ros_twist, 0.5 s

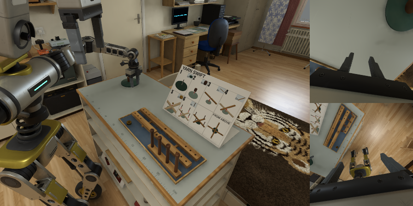R 386 -115 530, 0 0 -100, 0 -100 0, 110. L 353 509 100, 0 0 -100, 55 84 0, 45. Base. Camera 574 -520 661, -7 82 -57, 100 8 0

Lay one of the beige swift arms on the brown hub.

right_twist: {linear: {x: 0.000, y: 0.000, z: 0.000}, angular: {x: 0.00, y: 0.00, z: 0.00}}
right_gripper: {position: 0.110}
left_twist: {linear: {x: 0.095, y: -0.220, z: -0.012}, angular: {x: 0.01, y: 0.01, z: -0.17}}
left_gripper: {position: 0.045}
cmd_vel: {linear: {x: 0.000, y: 0.000}, angular: {z: 0.000}}
